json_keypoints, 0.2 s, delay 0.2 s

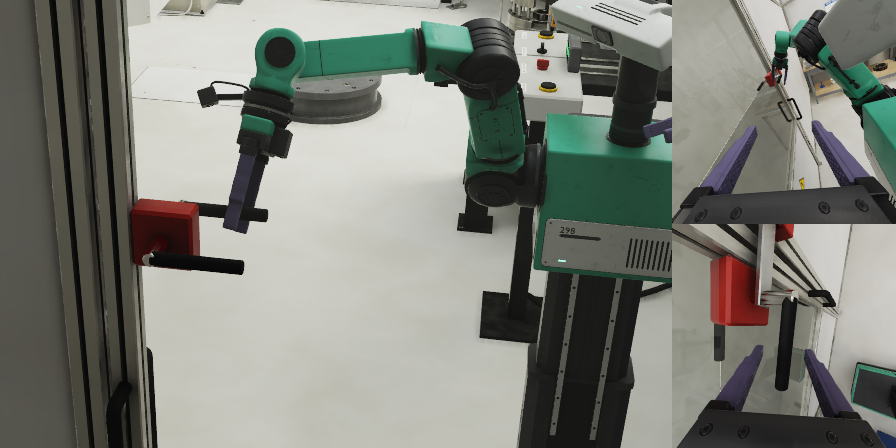R 429 -535 1389, 51 -15 -85, -86 0 -51, 60. L 267 14 1503, 26 -92 -29, -93 -16 -33, 80. Camera 1711 -225 2073, -88 -12 -46, -15 99 3
{"right": {"points": [367.5, -516.6, 1491.0, 462.8, -534.4, 1409.8, 394.2, -534.7, 1368.7]}, "left": {"points": [236.4, 124.7, 1537.5, 220.6, 6.1, 1486.8, 313.8, 21.8, 1519.4]}}

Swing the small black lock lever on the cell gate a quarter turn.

{"right": {"points": [366.7, -514.8, 1492.7, 462.0, -532.7, 1411.6, 393.4, -532.9, 1370.5]}, "left": {"points": [236.1, 125.0, 1537.5, 220.4, 6.4, 1486.8, 313.5, 22.1, 1519.5]}}
